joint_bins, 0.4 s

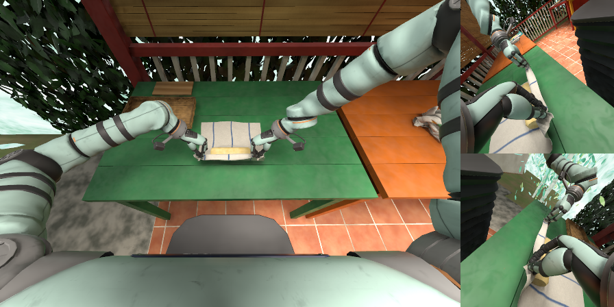R joints 116 40 -146 107 -132 -26 -114, 387 -103 112, -20 1 -98, 15 99 -2, 0, tips 14 38 104, 18 46 104, 3 37 105. L joints 48 53 -53 108 112 -74 -6, 388 112 112, -20 0 -98, -15 99 2, 0, tips 13 -36 105, 19 -44 106, 3 -40 106. Torso joints 292. Base. Head 0 55. Camera 104 1 605, 51 0 -86, 0 -100 0

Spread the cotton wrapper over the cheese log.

118 117 127 82 107 82 195 0 128 128 128 128 128 128 128 128 128 143 113 126 81 162 109 116 0 128 128 128 128 128 128 128 128 128 129 128 128 128 128 128
